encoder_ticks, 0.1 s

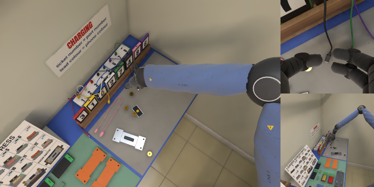R joints 1 125 -55 95 -32 14 -99, 354 -1049 883, 5 -29 -95, -98 -21 1, 17, tips 0 -20 159, 15 19 160, -15 19 160. Torso joints 596. Base. Camera 427 -610 1880, -8 -35 -94, -98 19 1
2064,3472,1418,3124,1682,2206,923,17,0,-20,159,15,19,160,-15,19,160,596,0,0,2048

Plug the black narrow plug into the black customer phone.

2072,3474,1423,3131,1669,2199,964,17,0,-21,159,15,19,160,-15,19,160,596,0,0,2048
